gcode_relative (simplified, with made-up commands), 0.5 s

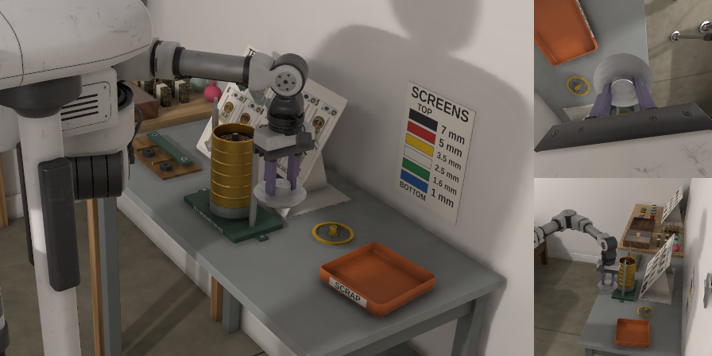R 670 81 210, -1 0 -100, -100 3 1, 39. Base. Camera -233 -1020 959, 55 70 -46, 80 -60 5

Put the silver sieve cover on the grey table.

G91 G1 X-12.3 Y-38.6 Z-104.4 A0.0 B0.0 C0.0 S28.2
